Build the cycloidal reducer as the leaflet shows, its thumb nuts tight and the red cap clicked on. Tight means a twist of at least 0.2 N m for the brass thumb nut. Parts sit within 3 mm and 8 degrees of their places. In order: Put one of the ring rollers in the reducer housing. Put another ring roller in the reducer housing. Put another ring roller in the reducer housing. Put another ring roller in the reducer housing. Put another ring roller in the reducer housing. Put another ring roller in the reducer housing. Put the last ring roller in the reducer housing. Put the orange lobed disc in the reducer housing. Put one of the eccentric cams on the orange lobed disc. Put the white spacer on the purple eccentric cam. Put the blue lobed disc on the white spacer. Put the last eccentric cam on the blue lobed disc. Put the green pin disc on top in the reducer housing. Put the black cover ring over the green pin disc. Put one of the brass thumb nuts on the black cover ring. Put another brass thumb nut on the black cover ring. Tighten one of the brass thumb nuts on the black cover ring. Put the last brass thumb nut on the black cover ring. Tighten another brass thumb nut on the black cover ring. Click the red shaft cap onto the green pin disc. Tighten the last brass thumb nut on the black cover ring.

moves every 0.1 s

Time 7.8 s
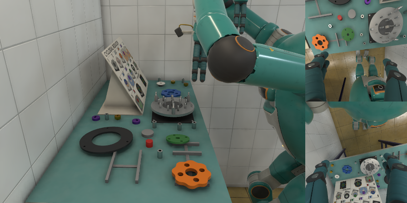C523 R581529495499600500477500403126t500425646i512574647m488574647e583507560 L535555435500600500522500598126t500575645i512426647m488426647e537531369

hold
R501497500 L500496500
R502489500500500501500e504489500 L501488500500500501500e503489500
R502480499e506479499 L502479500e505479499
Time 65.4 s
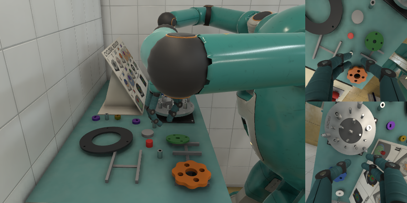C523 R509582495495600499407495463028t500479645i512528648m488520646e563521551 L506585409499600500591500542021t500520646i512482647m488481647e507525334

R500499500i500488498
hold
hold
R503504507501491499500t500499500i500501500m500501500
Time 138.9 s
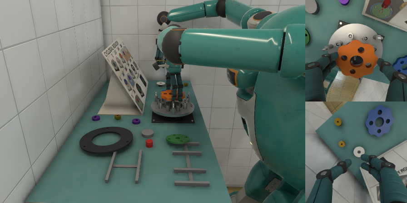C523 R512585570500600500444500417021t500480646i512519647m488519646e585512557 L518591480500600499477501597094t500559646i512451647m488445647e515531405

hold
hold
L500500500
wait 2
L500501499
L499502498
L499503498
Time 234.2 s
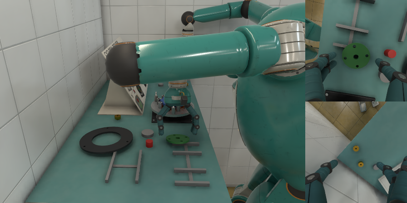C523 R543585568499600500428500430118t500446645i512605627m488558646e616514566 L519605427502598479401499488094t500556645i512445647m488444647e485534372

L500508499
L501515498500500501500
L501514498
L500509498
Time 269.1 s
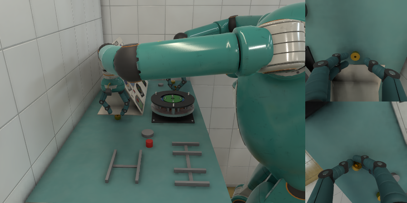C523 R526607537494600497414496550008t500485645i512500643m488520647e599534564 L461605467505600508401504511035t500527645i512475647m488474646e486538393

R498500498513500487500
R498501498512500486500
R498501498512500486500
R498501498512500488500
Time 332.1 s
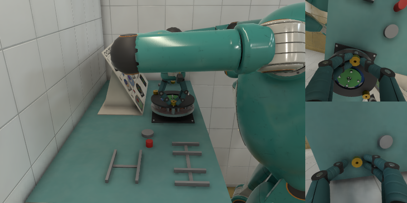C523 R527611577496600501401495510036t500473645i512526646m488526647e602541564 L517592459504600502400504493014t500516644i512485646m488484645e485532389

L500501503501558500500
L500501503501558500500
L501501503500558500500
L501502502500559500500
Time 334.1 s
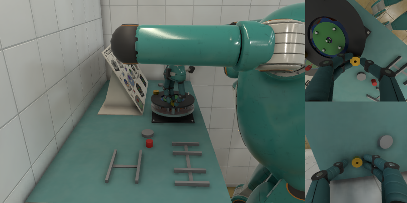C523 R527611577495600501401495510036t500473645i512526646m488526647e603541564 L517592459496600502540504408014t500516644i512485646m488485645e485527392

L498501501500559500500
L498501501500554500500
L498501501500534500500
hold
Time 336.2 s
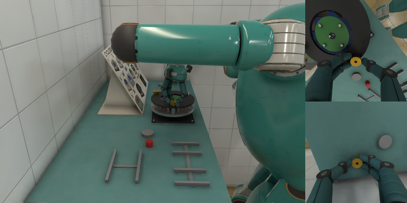C523 R527611577495600501401495510016t500483644i512515646m488517646e602541564 L518592459496600500572503431022t500520645i512482646m488481645e485527393

Rt500518492 L501501501499441500500
Rt500513495i500491497m500488496 L500500501500441500500t500501500i500498500m500499500
Rt500512495i500492497 L501500502500441501500m500499501
L501499501499441501500i500498500e501499505
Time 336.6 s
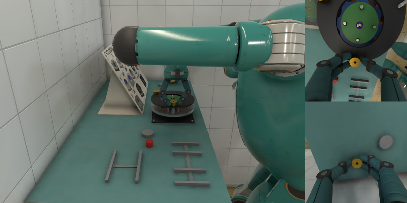C523 R527611577496600501401495510016t500483644i512515646m488517646e602541564 L518592459497600496599504514024t500521645i512480646m488480646e485529396

L500499501500441501500
L500500502500441501500i500499500
L500501501500441501500m500499500
L499500501499442502500
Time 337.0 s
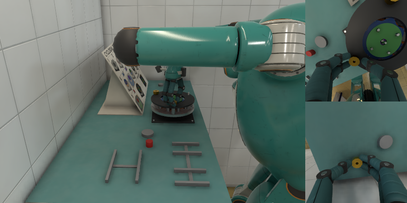C523 R527611577496600501401495510016t500483644i512516646m488517646e602541564 L518592460500600494551505586025t500521645i512479647m488480646e485529396

L498500500499442502500
L499500500500441501500t500501501
L499499500500441501500e499498495
R500500500 L498500500500441502500
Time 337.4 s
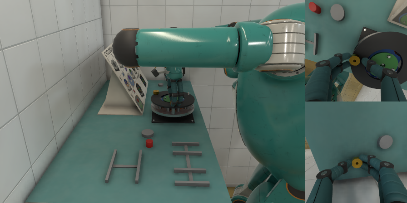C523 R527611577496600501401495510016t500483644i512516646m488517646e602541564 L518592460503600495466506594026t500522645i512479647m488479646e485530395

L498500500500441502500
L499500499500442502500
L499500499500442502500
L500500499500441502500
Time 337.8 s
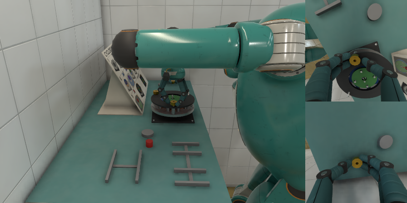C523 R527611577496600501401495510016t500483644i512516646m488517646e602541564 L517592460503600498405504532026t500522646i512479647m488479646e485530393

L501500498500441502500
L501499498500441502500
L500499499500441502500e500497499
L500500499500445502500
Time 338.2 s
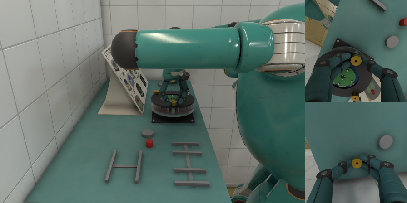C523 R527611577495600501401495510016t500483644i512516646m488517646e602541564 L517592460501600500415501447026t500522646i512479647m488479646e485530392

L500500499500466501500
L500500500500488500500
hold
hold
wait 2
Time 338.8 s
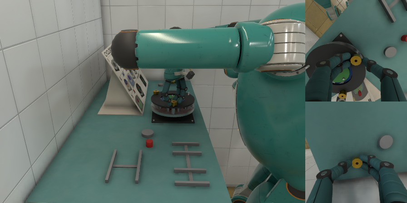C523 R527611577496600501401495510016t500483644i512516646m488517646e602541564 L517592459500600500427500431026t500522646i512479647m488479646e485530392

hold
R501499500
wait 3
Lt500495500i500505500m500504500
L500500500500505500500
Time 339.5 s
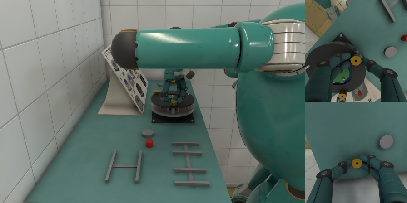C523 R527611577496600501401495510016t500483644i512516646m488517646e603541564 L517592459500600500427500431025t500522646i512479647m488479646e485530392

L500500500500525500500m500504500
L499500500500546500500t500494498i500503499m500503499
L499500501500556500500t500489495i500506497m500506497
L500500501500559500500t500488495i500508497m500507497
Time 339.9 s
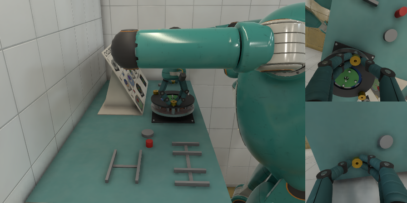C523 R527611577496600501401495510016t500483644i512516646m488517646e603541564 L517592459500600500401500483018t500518645i512483646m488483646e485530392

L500500501500559500500i500509497m500508498
L500500501500559500500t500488495i500510496m500510497e500495502
L501500501500559500500t500487495i500511496m500511497
L501500501500559500500m500510497
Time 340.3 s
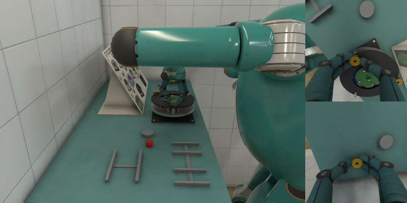C523 R527611577496600501401495510016t500483644i512516646m488517646e603541564 L517592460501600499425501566016t500517645i512484646m488484646e485529392

L501500501500559500500i500510497
L500501501501559500500
L500500501501559500500t500489496m500509497
L500500500500559501500e500495501
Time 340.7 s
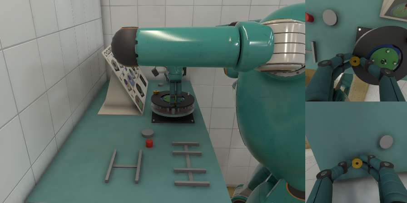C523 R527611577495600501401495510016t500483644i512516646m488517646e603541564 L518592460500600500505500600016t500516645i512483646m488484646e485529393

L500500500500559501500t500491496i500509497m500508497
L500500501500559500500
L500500500501559499500t500491497i500508498m500507498
L500500500501559500500
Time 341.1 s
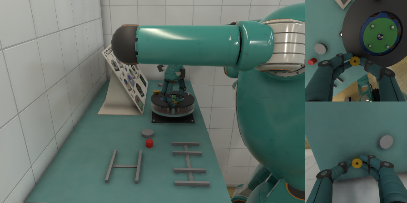C523 R527611577496600501401495510016t500483644i512516646m488517646e603541564 L518592459500600500581500559016t500517645i512484646m488484646e485527393

L500500501500559500500
L500500501500559500500e500496501
L500500501501559500500
L500500501501559500500t500492497i500506498m500506498
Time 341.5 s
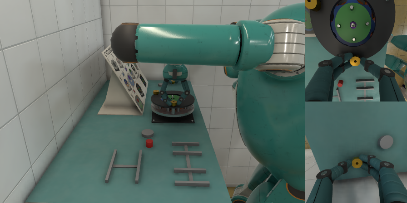C523 R527611577496600501401496510016t500483644i512516646m488517646e603541564 L518592459500600500597500474016t500517645i512484646m488484646e485526393

L499500501500559500500t500493497i500505498m500505498
L499500501500559500500
L500500501500559500500t500493498i500504499m500504499
L500501501500559500500t500491497e500497501
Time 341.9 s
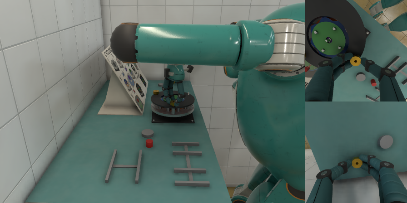C523 R527611577496600501401495510016t500483644i512516646m488517646e603541564 L517592459500600500540500409017t500518645i512484646m488484646e485526392

L500500501500559500500t500490496i500505498m500505498
L500500501500555500500
L500500501500534499500t500491497
L500500501500512499500
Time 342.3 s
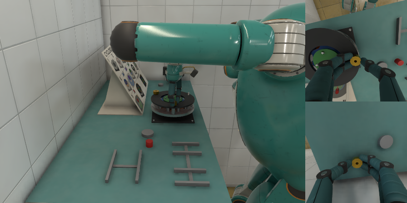C523 R527611577496600501401495510016t500483644i512516646m488517646e603541564 L517592459500600500469500405016t500518645i512484646m488484646e485526392

L501500501500502500500t500490496i500506498m500506498
Li500507498
Lt500492497i500505498m500504498
L500500501t500497499i500502499m500501499
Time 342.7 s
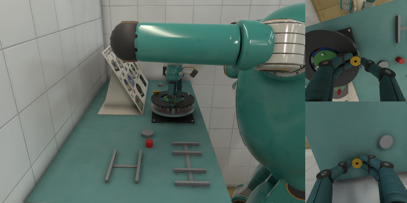C523 R527611577496600501401495510016t500483644i512516646m488517646e603541564 L517592459500600500467500406016t500518645i512484646m488484645e485526392

L500500501500495500500t500501500i500499500m500499500
L501500501500476500500t500502500i500498500m500498500
L501500501500457500500t500503500i500496500m500497500
L501500500500448500500
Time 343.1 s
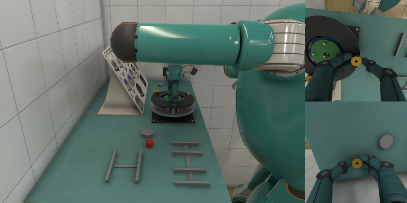C523 R527611577496600501401495510016t500483644i512516646m488517646e603541564 L517592459500600500511500401022t500521646i512482646m488482645e485526392

L501500500500446500500e500498500
L501500500500445500500
L501500500500445500500
L501500500500445500500t500501500i500499501m500499501
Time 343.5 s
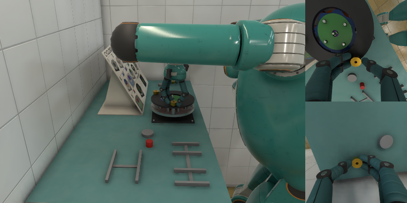C523 R527611577496600501401495510016t500483644i512516646m488517646e603541564 L518592459500600500581500441024t500522645i512480646m488481645e485526393

L500500501500445500500m500498501
L500500501500445500500
L500500501500445500500i500499500
L500500501500445500500e500499501
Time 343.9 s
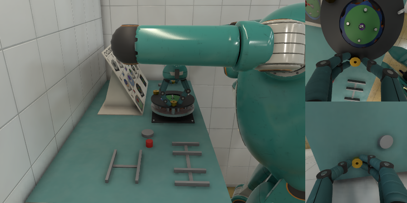C523 R527611577496600501401496510016t500483644i512516646m488517646e603541564 L518592460500600500598500520026t500523645i512479647m488479646e485527393

L500500501500445500500
L499500501500445500500
L499500500500445500500
L499500500500445500500
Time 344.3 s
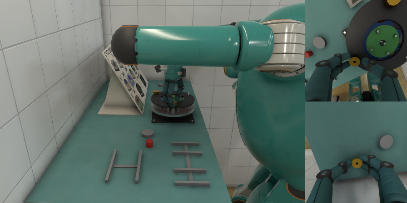C523 R527611577496600501401495510016t500483644i512516646m488517646e603541564 L518592460500600500551500586027t500523645i512478647m488479646e485528393

L499500500500445500500
L499500500500445500500e500499500
L499500500500446500500
L499500500500446500500
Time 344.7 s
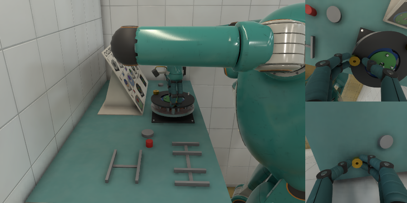C523 R527611577496600501401495510016t500483644i512516646m488517646e603541564 L517592460500600500471500596027t500523645i512478647m488479646e485528393

L500500500500445500500
L500500499499445500500
L499500499499445500500
L499500499500445500500e500499499
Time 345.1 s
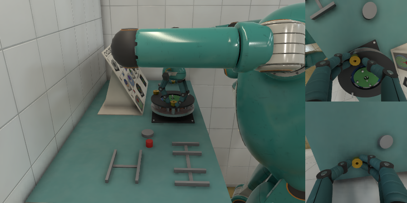C523 R527611577496600501401495510016t500483644i512516646m488517646e603541564 L517592460500600500409500542027t500523645i512478647m488479646e485529393

L500500499500445500500
L500500499500445500500
L500501499500445500500
L500500499500445500500
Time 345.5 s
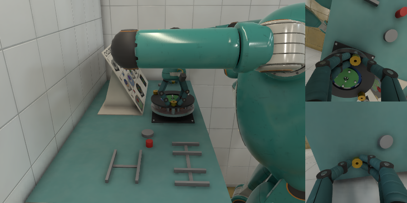C523 R527611577496600501401495510016t500483644i512516646m488517646e603541564 L517592459500600500408500461027t500523645i512478647m488479646e485530392

L501499499500449500500
L501500500500469500500
L500500500500489500500
hold
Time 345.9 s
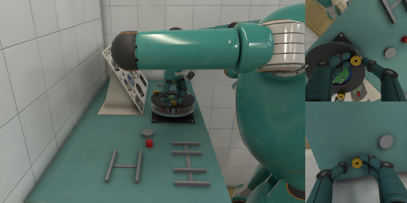C523 R527611577496600501401495510016t500483644i512516646m488517646e603541564 L517592459500600500429500429027t500523645i512478647m488479646e485531392

hold
Lt500496500i500504500m500504500
L500500500500505500500t500495500i500505500m500505500
L500500500500525500500t500495500i500505500
L500500501500546500500t500496499i500503499e500495501
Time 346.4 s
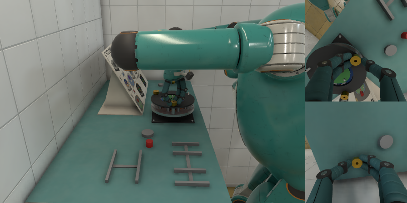C523 R527611577496600501401495510016t500483644i512516646m488517646e603541564 L517592459500600500419500442019t500519646i512482647m488483646e485531392

L500500501500556500500t500490496i500508497m500507497
L500500501500559500500t500484493i500512495m500511495
L500500501500559500500t500486494i500510496m500510496
L501500502500559500500t500488495i500510497m500509497
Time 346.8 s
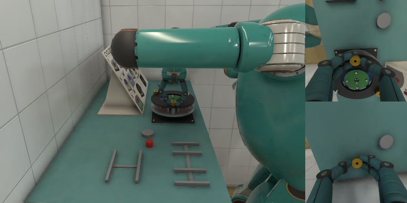C523 R527611577496600501401496510016t500483644i512516646m488517646e603541564 L517592460500600500403500525015t500517645i512484646m488485645e485530392

L501499502500559500500
L500499501500559500500e500495501
L500500501500559500500
L500500501501559500500
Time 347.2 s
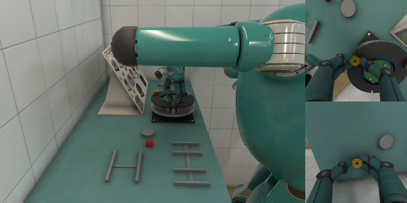C523 R527611577496600501401495510016t500483644i512516646m488517646e603541564 L518592460500600499459501591015t500516644i512483646m488484646e485528393

L500499501501559500500
L500499501500559500500t500490496
L500500500500559500500i500509497m500508497
L500500500501559500500e500495500
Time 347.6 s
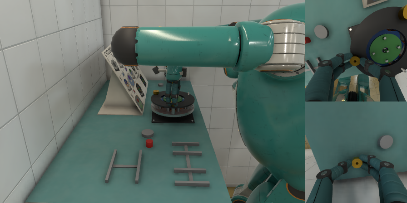C523 R527611577496600501401495510016t500483644i512516646m488517646e603541564 L518592459500600499545501589015t500516644i512483646m488484646e485528393

L500499500501559500500
L499499500500559500500
L499500501500559500500
L499500501501558500500
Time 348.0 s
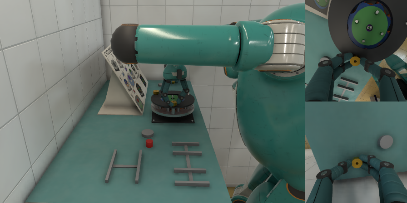C523 R527611577496600501401495510016t500483644i512516646m488517646e603541564 L518592459500600499598500521015t500517645i512484646m488484646e485527393

L499500501501558500500
L499500501500559500500e500496500
L499500501500559500500
L499500501500559500500
